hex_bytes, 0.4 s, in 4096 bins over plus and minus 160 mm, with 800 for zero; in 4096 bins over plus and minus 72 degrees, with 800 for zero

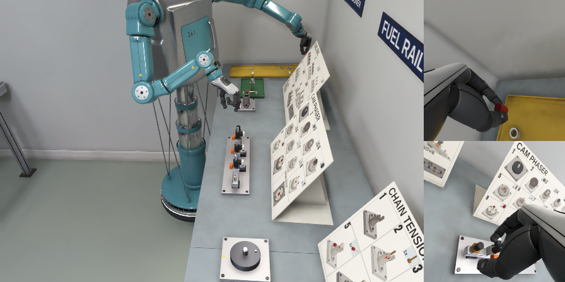R 39 682 1181, 0 100 0, 81 0 -58, 22, tips 15 21 124, 15 73 125, 6 43 74. L 504 720 1855, 1 100 0, -78 1 -63, 3, tips 15 -33 124, 17 -58 125, 6 -44 66. Base. Camera 1704, -3 58 81, 100 6 0

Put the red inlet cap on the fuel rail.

800800800800800800C60800800800800800800800800800864C7170F7F7803839FFF8117F98008008008008007F97ED800800800
